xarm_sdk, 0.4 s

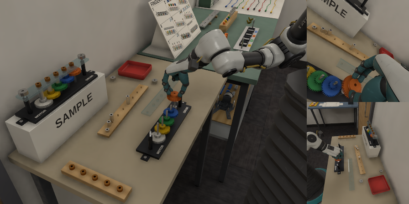R 322 -389 106, 2 -1 -100, 68 -73 2, 23, tips 15 27 124, 24 65 125, 6 66 125, -11 43 56, -22 42 51. Base. Camera 605 302 608, -23 -77 -59, -96 28 0
arm.set_servo_cartesian([321.8, -389.2, 106.2, 178.7, -0.3, 43.0])
arm.set_gripper_position(206)
arm.move_thumb(15.3, 27.2, 124.1)
arm.move_index(23.9, 65.3, 125.1)
arm.move_middle(6.0, 65.6, 125.3)
arm.move_ring(-10.6, 42.9, 56.0)
arm.move_little(-22.0, 41.6, 51.1)
base.move(0.0, 0.0, 0.0)

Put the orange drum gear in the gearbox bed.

arm.set_servo_cartesian([321.5, -387.4, 105.1, 178.8, -0.3, 43.0])
arm.set_gripper_position(74)
arm.move_thumb(15.3, 35.7, 122.4)
arm.move_index(22.9, 62.2, 124.3)
arm.move_middle(5.9, 61.3, 124.0)
arm.move_ring(-10.8, 43.2, 55.6)
arm.move_little(-21.5, 41.5, 51.2)
base.move(0.0, -0.1, 0.0)
